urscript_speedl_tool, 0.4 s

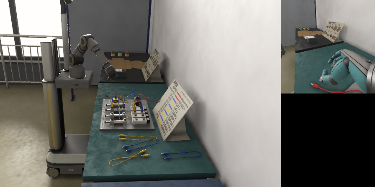R -212 668 1844, -45 76 46, 71 0 71, 13, tips 14 22 91, 14 58 91, 5 36 62. Base. Camera 832, 2 39 92, 100 -6 0

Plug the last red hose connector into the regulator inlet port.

speedl(in_tool([-0.072, 0.000, 0.083, 0.00, 0.00, 0.00]), a=5)
rq_move(215)
set_thumb([0.000, 0.000, 0.000])
set_index([0.000, 0.000, 0.000])
set_middle([0.000, 0.000, 0.000])
set_base([0.000, 0.000, 0.000])
